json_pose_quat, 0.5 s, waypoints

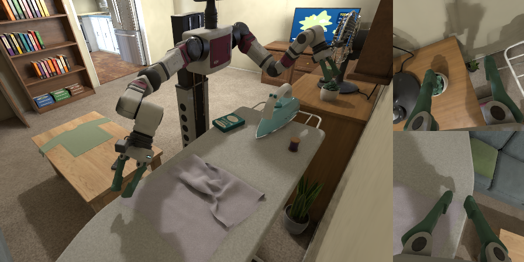R 353 -786 937, 10 -70 -71, -99 -15 0, 26. L 605 193 991, 61 -11 -78, -11 -99 5, 100. Camera 765 -923 1367, -56 60 -57, 76 65 -6
{"right": {"position": [0.353, -0.786, 0.937], "rotation": [0.249, 0.702, -0.602, 0.287], "gripper": 0.026}, "left": {"position": [0.605, 0.193, 0.991], "rotation": [0.041, 0.943, -0.046, 0.328], "gripper": 0.100}}

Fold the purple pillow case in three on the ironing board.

{"right": {"position": [0.345, -0.787, 0.899], "rotation": [0.250, 0.702, -0.601, 0.288]}, "left": {"position": [0.605, 0.194, 0.991]}}
